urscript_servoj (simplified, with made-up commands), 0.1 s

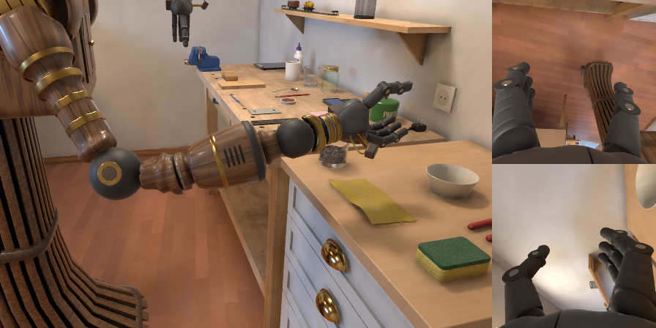R joints 22 28 81 -88 7 -45, 782 -433 1101, 98 5 19, 16 32 -93, 80, tips 0 -49 145, 23 48 147, 0 48 147, -23 48 147. L joints -10 141 121 -47 57 -68, 435 370 1152, 0 0 -100, 0 -100 0, 126, tips 0 76 145, 23 -74 147, 0 -74 147, -23 -74 147. Torso joints 770. Camera 280 -1101 1315, 24 88 -41, 97 -25 1
right: servoj([0.3819, 0.4877, 1.4193, -1.5393, 0.1308, -0.7927])
right: rq_move(94)
right: set_thumb([0.000, -0.049, 0.145])
right: set_index([0.023, 0.048, 0.147])
right: set_middle([0.000, 0.048, 0.147])
right: set_ring([-0.023, 0.048, 0.147])
left: servoj([-0.1749, 2.4603, 2.1037, -0.8265, 1.0029, -1.1820])
left: rq_move(0)
left: set_thumb([0.000, 0.076, 0.145])
left: set_index([0.023, -0.074, 0.147])
left: set_middle([0.000, -0.074, 0.147])
left: set_ring([-0.023, -0.074, 0.147])
set_torso([0.770])

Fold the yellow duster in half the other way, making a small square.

right: servoj([0.3734, 0.4324, 1.4247, -1.4738, -0.0321, -0.8104])
right: set_thumb([0.000, -0.050, 0.145])
left: servoj([-0.1749, 2.4625, 2.1045, -0.8252, 1.0017, -1.1820])
